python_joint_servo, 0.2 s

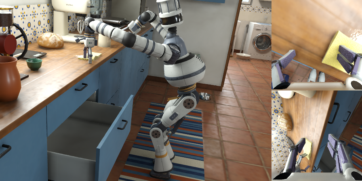R joints 149 29 94 120 -93 -83 -10, 415 -26 1020, 65 18 -74, -72 -19 -67, 70. L joints 135 37 78 56 -77 -101 -132, 535 320 921, 1 1 -100, 49 -87 0, 120. Torso joints 378. Camera -55 1882 1363, 16 -92 -35, -97 -20 9
right.servo_j([2.595, 0.500, 1.635, 2.098, -1.628, -1.452, -0.170])
right.gripper.move(0.070)
left.servo_j([2.349, 0.651, 1.360, 0.979, -1.340, -1.758, -2.308])
left.gripper.move(0.120)
torso.move(0.378)

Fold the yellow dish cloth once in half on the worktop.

right.servo_j([2.599, 0.498, 1.637, 2.096, -1.626, -1.454, -0.170])
left.servo_j([2.355, 0.716, 1.380, 1.120, -1.341, -1.778, -2.080])
